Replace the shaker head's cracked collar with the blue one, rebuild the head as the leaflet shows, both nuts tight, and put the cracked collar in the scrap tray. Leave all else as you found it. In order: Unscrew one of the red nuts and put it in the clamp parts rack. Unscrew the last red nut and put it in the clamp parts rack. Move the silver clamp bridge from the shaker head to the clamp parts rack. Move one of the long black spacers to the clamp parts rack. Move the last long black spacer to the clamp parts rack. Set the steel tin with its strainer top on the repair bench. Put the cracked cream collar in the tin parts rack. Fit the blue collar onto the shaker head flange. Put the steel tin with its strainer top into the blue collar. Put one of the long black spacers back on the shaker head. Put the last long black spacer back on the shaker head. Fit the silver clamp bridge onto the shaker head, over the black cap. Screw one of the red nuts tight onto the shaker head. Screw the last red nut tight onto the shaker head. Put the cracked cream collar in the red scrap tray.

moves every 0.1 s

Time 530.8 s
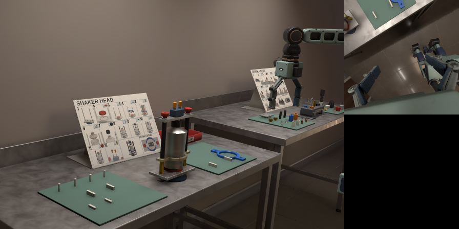C513 R617577655500600500580500560138e705512656

hold
R500499500
R500495500e500495500
R500489500e500489500
R500484500e500483500
R500480500e500480500
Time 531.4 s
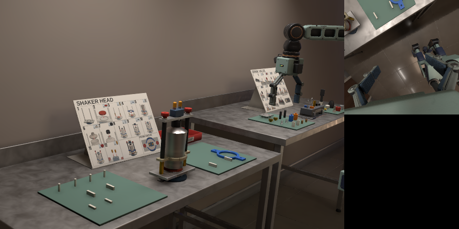C513 R617573655500600500580500560138e705508656

R500476500e500479500
R500475500e500479500
R500476500e500479500
R500479500e500479500
R500480500e500479500
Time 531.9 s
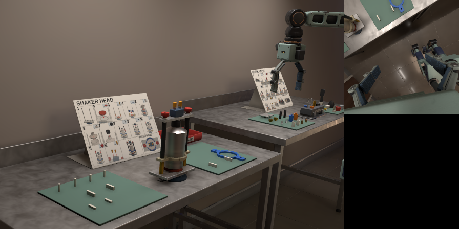C513 R617560655500600500580500560138e705497656

R500479500e500479500
R500478500e500479500
R500481500e500480500
R500480500e500480500
R500481500e500480500
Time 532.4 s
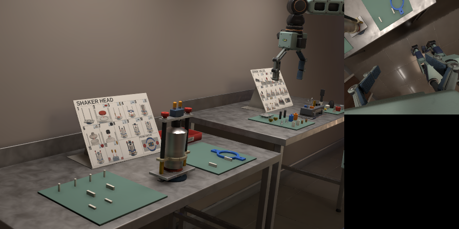C513 R617549655500600500580500560138e705486656

R500480500e500480500
R500481500e500480500
R500480500e500480500
R500480500e500480500
R500481500e500480500
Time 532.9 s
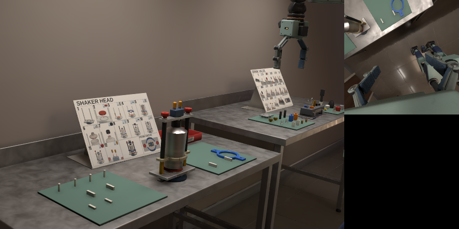C513 R617539655500600500580500560138e705475656

R500480500e500479500
R500479500e500479500
R500479500e500479500
R500480500e500479500
R500484500e500479500
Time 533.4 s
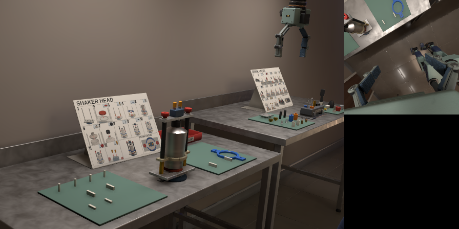C513 R617528655500600500580500560138e705463656

R500488500e500482500
R500493500e500490500
hold
hold
hold
B500501500
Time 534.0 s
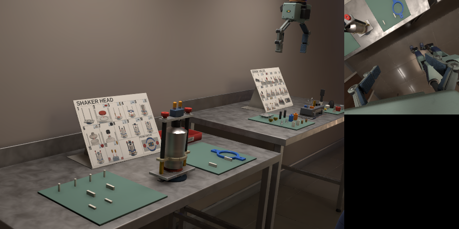C513 R617524655500600500580500560138e705459656

B501503501
B502506502
B502509502
B502511503
B503513503
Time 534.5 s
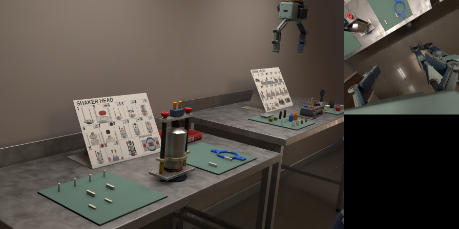C513 R613523653500600500579500561138e702459655

B504516504
B505518505
B505521506
B505523506
B506524506
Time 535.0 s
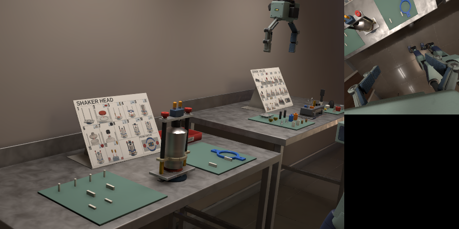C513 R603523646500600500578500562138e692459650

B507526506
B507528507
B507530508
B507532509
B508534509
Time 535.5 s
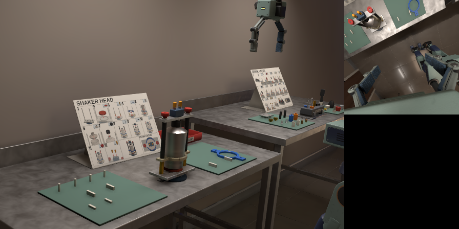C513 R589523637500600500576500564138e677459643

B508535509
B509536509
B509537509
B509538510
B509538510
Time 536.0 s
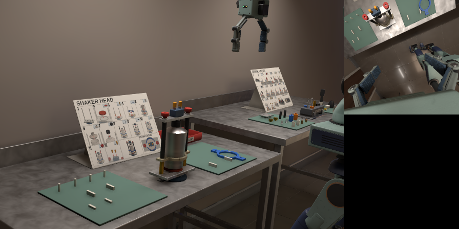C513 R569523622500600500574500567138e659459633

B509539510
B509539510
R500500500 B510540510
B510540510
B510541511
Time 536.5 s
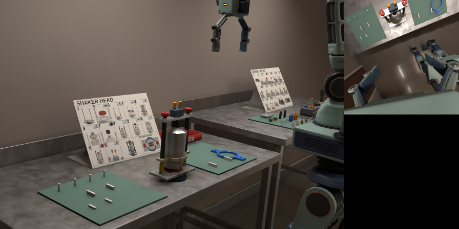C513 R552523609500600500572500570138e639459621

B509541511
B509540510
B509538510
B509538510
B509538510
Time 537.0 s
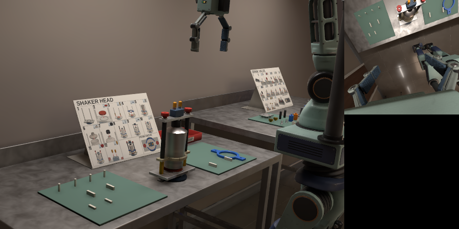C513 R533523593500600500569500573138e620459609

B509536509
B509535509
B508534509
B508532508
B507531508
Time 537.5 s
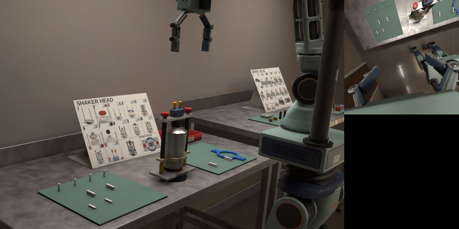C513 R516523577500600500566500575138e603459597

B507529508
B507528507
B506525506
B505523506
B505521506
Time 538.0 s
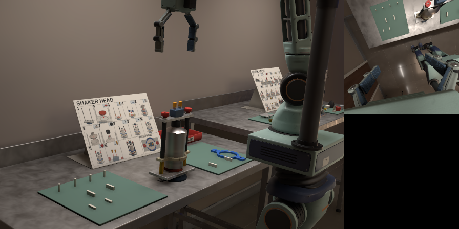C513 R505523567500600500564500577138e591459588

B505519505
B504517504
B503515504
B503512503
B503509502
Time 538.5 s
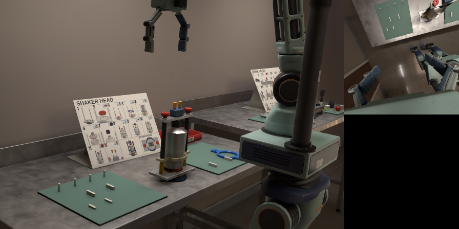C513 R498523559500600500563500578138e583459582

B502507502
B501505501
hold
hold
hold
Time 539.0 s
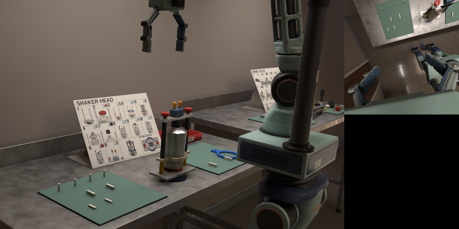C513 R497523558500600500563500578138e582459581

R502503508500508500460
R505507518500517500460
R509512531500528500460
R511516541500538500460
R512519547500544500460
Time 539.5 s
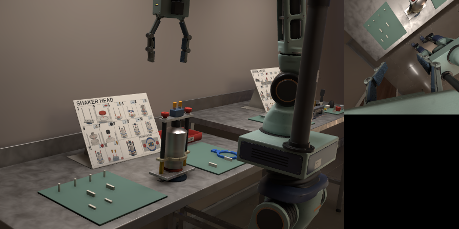C513 R500530573500600500592500539092e587458581

R513519548500545500460
R514518547500544500471
R513518547501544500500
R512519547501544500500
R513519548501545500500
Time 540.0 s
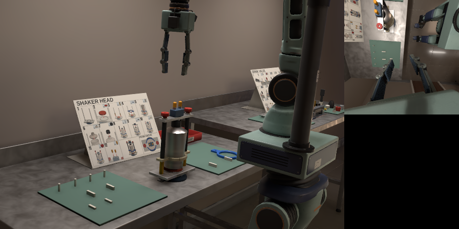C513 R507540600500600499590500456056e592457582

R514519547500545499500
R513519547500544499500
R512519548501544500500
R513519548501545500500
R513518546501544500500
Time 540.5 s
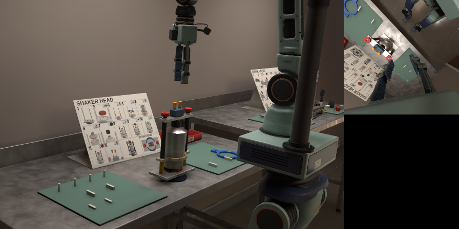C513 R512549623500600499534499406056e589458586

R513518546501544500500
R513518547501544500500
R512517544501542500500
R508513532501530500500
R506508520501519499500
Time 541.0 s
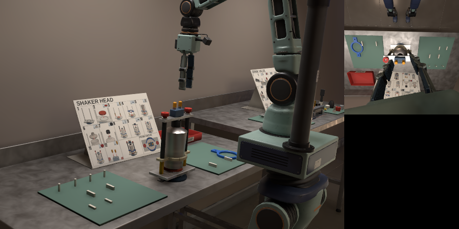C513 R518559648500600499458499409056e582459594

R504505514501513500500
R503505513501513500500
R503506513500513500500
R504506513500512500500e488502499
R504506514500513500500e480503493
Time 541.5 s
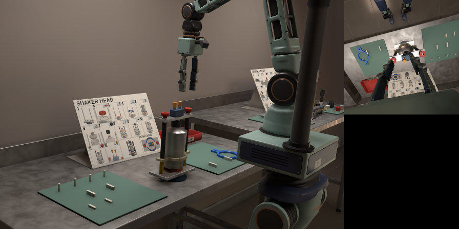C513 R520562655500600499438499421056e578461597

R503506514501514500500e474505490
R504507517501516499500e471507491
R505506519501517500500e469509492
R506507519500517500500e468511494
R505506517500515500500e470512496
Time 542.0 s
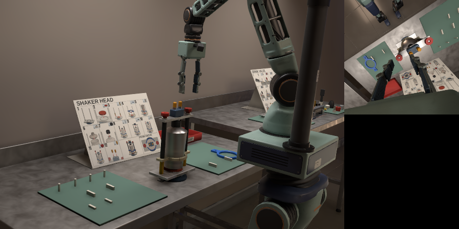C513 R522566664500600499417499445056e562465592

R504505515501513500500e475512497
R503503509501508500500e484508497
hold
R500500500
hold
hold
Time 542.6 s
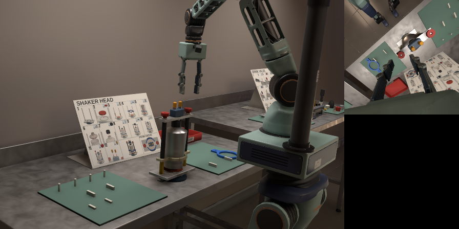C513 R523567668500600500412500453056e555468591

R501507501500501500486e493504499
R501515501e484508498
R501526501500500499500e476514498
R501533501e476515501
R500531501e484512503
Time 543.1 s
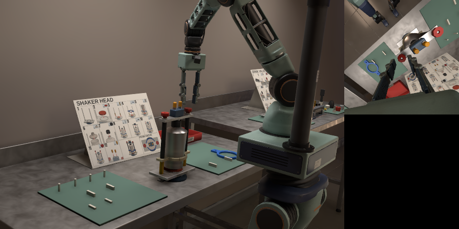C513 R523579668501600500411501454042e546473591

R501524501e491508504
R501515500e495504503
R500508499
hold
R500501500
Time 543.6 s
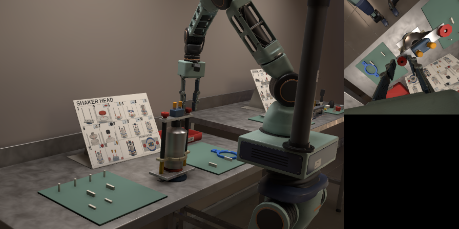C513 R524585668501600500411500454042e543476592

R500500500500500500479
hold
R500501500
hold
hold
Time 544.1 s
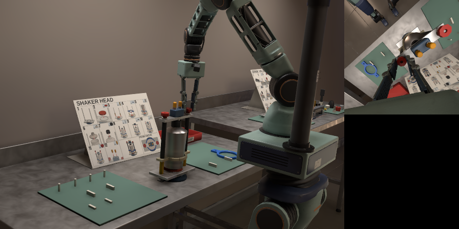C513 R523585668500600500411500454031e543476592

hold
hold
hold
R501501501500484500500
R501501501500467500500
R501501501500454500500
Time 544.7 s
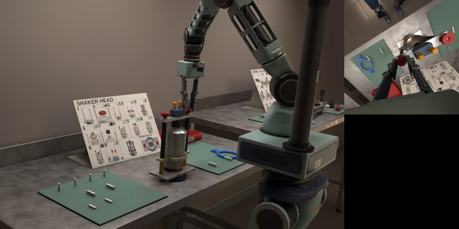C513 R523585668500600500425500434031e545475593

R501501500500445500500
R501501500500441500500
R501501500500439500500
R501501500499440500500
R501501500499440500500
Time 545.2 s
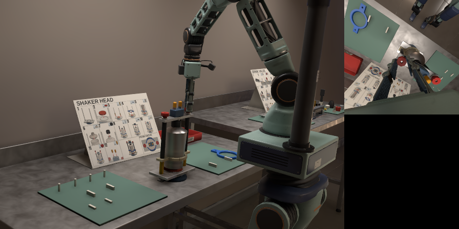C513 R523585668500600500522500403031e554470599

R501501500499440500500
R501501500499441500500
R501501499499440500500
R501501499499441500500
R501501499499440499500
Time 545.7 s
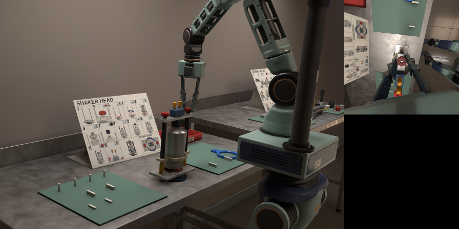C513 R523585668500600501598501479031e561468604

R501501499499441499500
R501501499499441499500
R502501499499440499500
R502501499499441499500
R502501499500441499500
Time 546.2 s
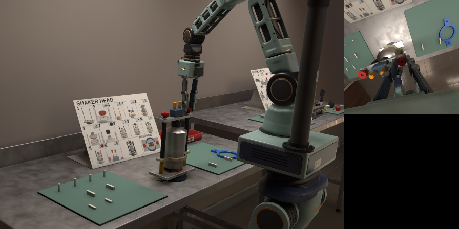C513 R523585668499600500562500579031e566467608

R502501499500440499500e505500504
R502501499500440499500
R502501500500441499500
R502501500500441499500
R502501500500441499500
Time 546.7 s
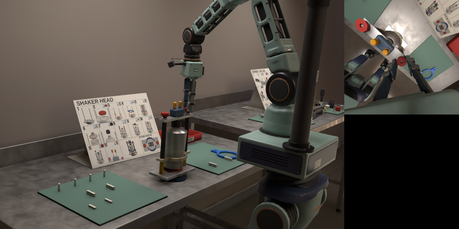C513 R523585668500600500456500590031e570467611

R502501500500440500500
R502501500500440500500
R502501500500440500500
R502501501500442500500
R502501501500444500500
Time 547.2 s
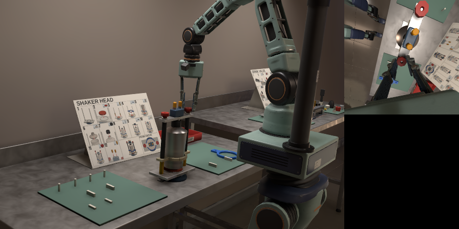C513 R523585668500600500400500509031e574467615

R501501501500458500500
R501501501500472500500
R501501501500479500500
R501501501500481500500
R501501501500481500500
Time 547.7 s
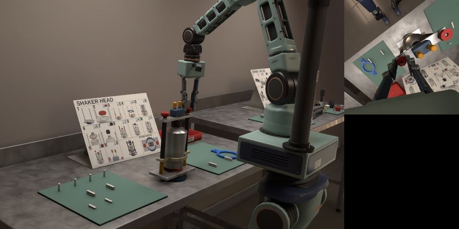C513 R523585668500600500417500444031e577467617

R501501500500482500500e513502512
R501501501500489500500
R501501501500496500500e508502508
Re503502504
hold
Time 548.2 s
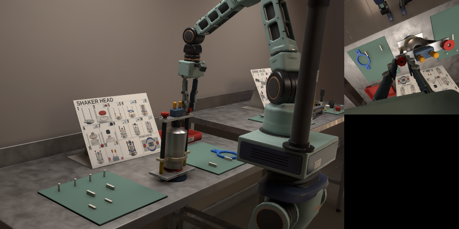C513 R523585668500600500429500430031e581468621

R500500500500500500500
hold
hold
hold
R500500500500517500510
R501501500500534500507
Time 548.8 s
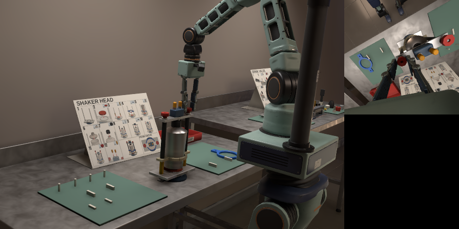C513 R523585668500600500418500443039e580468620

R500501500500546500500
R500500500500555500500
R500500500500559500500
R500500500500559500500
R500500500500560500500
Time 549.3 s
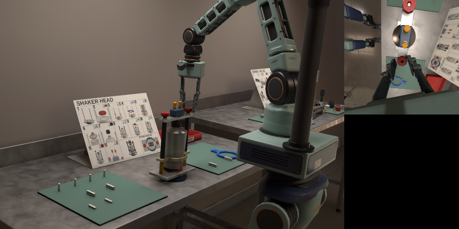C513 R524585668500600500410500543038e576467617

R499499500500561500500
R500500500500559500500
R500500500500559499500
R500500500500560499500
R500500500500560500500
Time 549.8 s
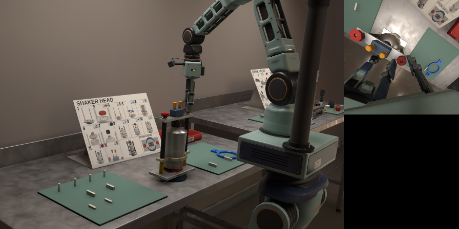C513 R523585668500600500500500600038e572467613

R500500500501560500500
R500500500501559500500
R499500500500558500500
R500500500500559500500
R501500500500560500500
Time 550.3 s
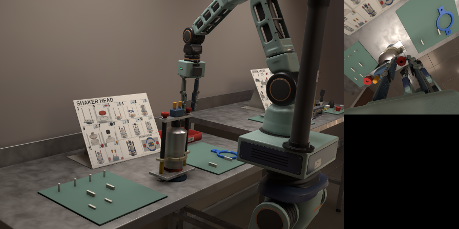C513 R523585668500600500590500544038e568467610

R500500500500561500500
R500500500500559500500
R500500500500559500500
R500500499500559500500
R500500500500558500500
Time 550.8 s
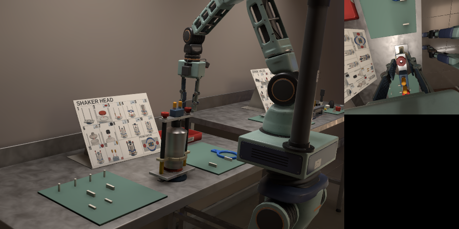C513 R523585668500600500579500438038e564467606

R500501500500559500500
R500501500500560500500
R500500500500560499500
R500500500500559499500
R500500500501560500500
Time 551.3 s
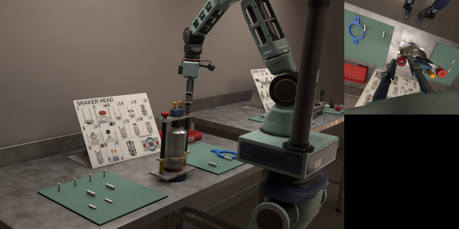C513 R523585668500600500477500403038e558469602

R500500500501559500500
R500500500500559500500
R500500500500555500500e478509487
R500500500500535500500
R499500500500511500500
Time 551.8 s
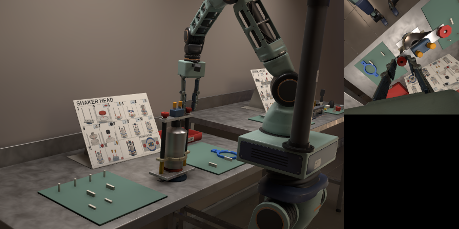C513 R523585668500600500412500453038e550472596

R500500501500502500500
hold
R500500499
R500500499500497499490
R500500500500484500500
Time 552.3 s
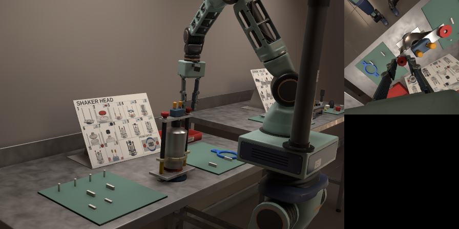C513 R523585668500600500413500450032e550472596

R500500500500468500500
R501500501500454500500
R501500500500445500500
R500500500500440500495
R500500500499440500500
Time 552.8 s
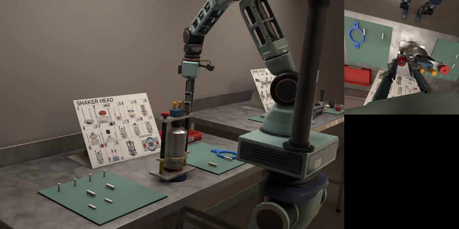C513 R523585668500600500490500401031e556469600

R500500500499440500500
R500500500499441500500
R500500500499440500500
R500500499499440500500
R500500499499441500500
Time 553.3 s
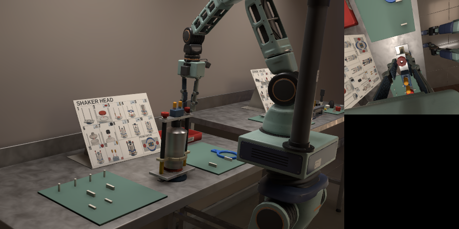C513 R523585668500600501585500448031e562467605

R501500499499440500500
R501500499499441500500
R501500499499441499500
R501500499499441499500
R501500499499440499500
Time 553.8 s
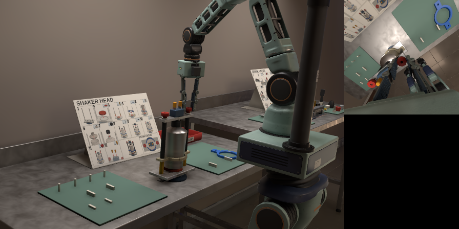C513 R523584668500600500584500554031e567467609

R502500499500440500500
R502500499500441500500
R502500499500441499500
R502500499500439499500
R502500499500440499500
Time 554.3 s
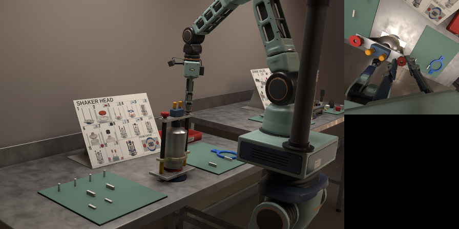C513 R523584668500600500488500599031e572466612

R502500500500442499500
R502500500500440499500
R502500500499440500500
R502500500499440500500
R502500500500440499500
